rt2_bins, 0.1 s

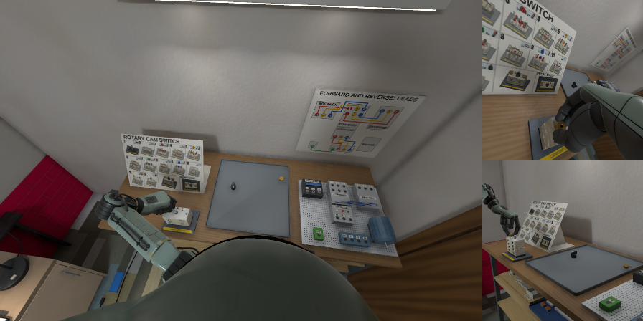R 393 430 112, 0 0 -100, 77 -64 0, 17, tips 20 38 148, 30 73 150, 8 75 150, -14 51 68. Base. Camera 104 16 952, 60 13 -79, 21 -98 0

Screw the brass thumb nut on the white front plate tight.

0 128 127 128 128 128 128 251 128 128 128 128 128 128 128 128 128 128 128 128 128 128 128
